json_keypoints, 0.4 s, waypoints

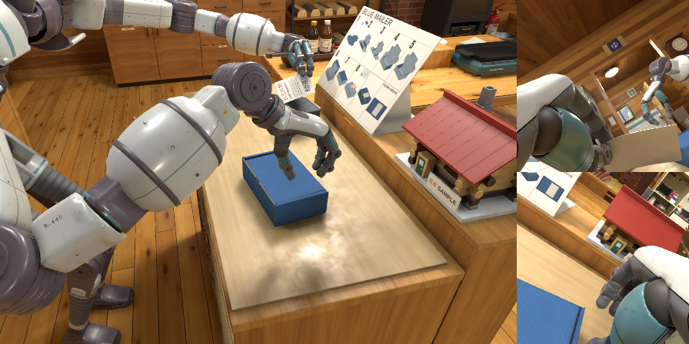R 768 -262 939, 10 3 -99, 96 26 10, 41, tips 21 27 153, 30 89 154, 6 89 155. L 815 253 959, 14 -84 -52, -9 51 -85, 0, tips 22 -54 151, 30 -70 154, 6 -69 154. Base. Camera 675 -920 1388, -1 82 -57, 100 0 -1
{"right": {"points": [756.3, -266.1, 1058.5, 738.6, -270.1, 935.9, 797.6, -254.4, 942.3], "thumb": [21.1, 27.2, 153.2], "index": [30.1, 88.9, 154.3], "middle": [5.9, 89.0, 154.6]}, "left": {"points": [798.6, 354.2, 1021.0, 814.5, 258.2, 950.0, 816.3, 248.0, 967.1], "thumb": [21.9, -53.6, 151.5], "index": [29.9, -69.5, 153.7], "middle": [6.3, -69.1, 153.9]}, "base": [0.0, 0.0, 0.000]}

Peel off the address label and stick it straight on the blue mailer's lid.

{"right": {"points": [756.1, -265.5, 1058.5, 738.7, -269.5, 936.0, 797.2, -253.9, 942.3], "thumb": [21.3, 27.0, 153.2], "index": [30.1, 88.7, 155.0], "middle": [5.9, 88.8, 154.8]}, "left": {"points": [788.7, 338.8, 1024.4, 804.5, 242.7, 953.6, 806.2, 232.5, 970.7], "thumb": [22.9, -64.1, 147.7], "index": [29.5, -62.0, 151.1], "middle": [6.6, -64.2, 151.9]}, "base": [0.1, 0.4, 0.000]}
